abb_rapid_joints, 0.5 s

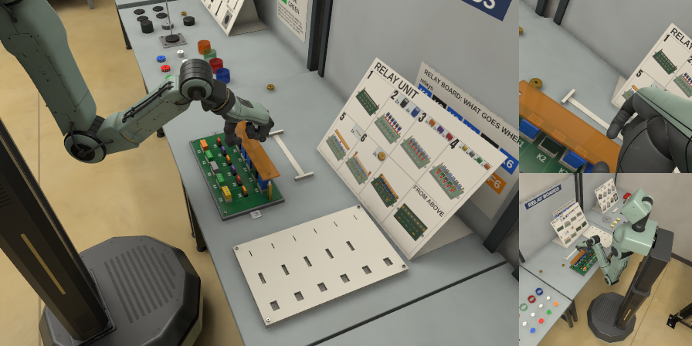R joints 38 -1 130 15 -94 -21, 458 -201 92, 0 0 -100, 98 -19 0, 23, tips 22 27 129, 22 84 131, 8 54 75, -13 51 67. Torso joints 633. Base. Camera 37 -896 784, 39 59 -71, 84 -55 -1
MoveAbsJ [37.6,-1.3,129.6,15.5,-94.1,-20.5], vmax, fine, tool0;
g_MoveTo 22.9;
Set_thumb [22.3,27.0,129.3];
Set_index [22.5,83.7,131.0];
Set_middle [8.3,54.2,75.5];
Set_ring [-13.4,51.4,67.5];
Set_torso [633.0];
Set_base [0.0,0.0,0.0];

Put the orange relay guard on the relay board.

MoveAbsJ [39.5,-1.1,127.9,19.0,-94.0,-20.8], vmax, fine, tool0;
g_MoveTo 8.0;
Set_thumb [22.3,41.0,124.3];
Set_index [25.5,68.8,124.0];
Set_middle [8.3,53.4,76.1];
Set_ring [-13.4,50.6,67.9];
Set_base [0.1,0.0,0.0];
